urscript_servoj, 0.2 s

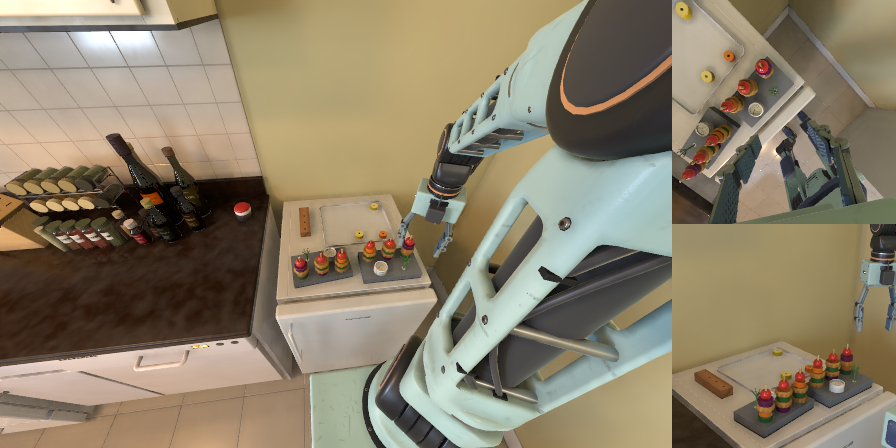R joints 46 2 23 124 -1 53 8, 351 -141 252, 0 0 -100, -51 -86 0, 80. Torso joints 430. Base. Camera 0 126 718, 69 -8 -72, -12 -99 0
servoj([0.8105, 0.0428, 0.4065, 2.1720, -0.0242, 0.9270, 0.1434])
rq_move(107)
set_torso([0.430])
set_base([0.000, 0.000, 0.0000])

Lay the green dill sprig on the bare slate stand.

halt
